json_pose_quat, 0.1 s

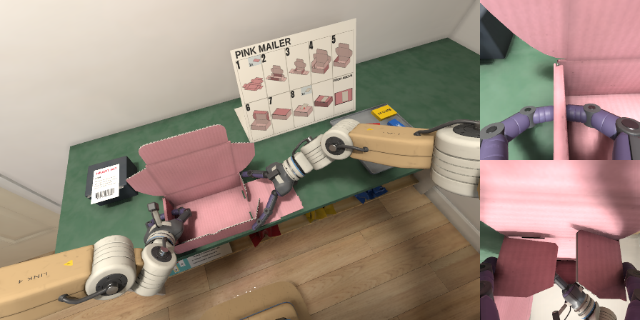R 427 -102 38, 0 83 -56, -100 0 0, 126, tips 0 -81 142, 0 80 143. L 473 112 21, 75 -2 -66, -1 -100 1, 6, tips 0 11 129, 0 -11 129. Base. Camera 179 -48 610, 55 -12 -83, -31 -95 -7
{"right": {"position": [0.427, -0.102, 0.038], "rotation": [0.332, -0.622, 0.625, 0.334], "gripper": 0.126, "thumb": [0.000, -0.081, 0.142], "index": [0.000, 0.080, 0.143]}, "left": {"position": [0.473, 0.112, 0.021], "rotation": [0.009, 0.912, -0.004, 0.411], "gripper": 0.006, "thumb": [0.000, 0.011, 0.129], "index": [0.000, -0.011, 0.129]}, "base": [0.000, 0.000, 0.000]}

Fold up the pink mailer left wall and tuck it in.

{"right": {"rotation": [0.333, -0.623, 0.625, 0.333], "gripper": 0.125, "thumb": [0.000, -0.069, 0.147], "index": [0.000, 0.063, 0.149]}, "left": {"position": [0.473, 0.112, 0.014], "rotation": [0.006, 0.909, -0.003, 0.417], "gripper": 0.000, "thumb": [0.000, 0.008, 0.128], "index": [0.000, -0.008, 0.128]}}
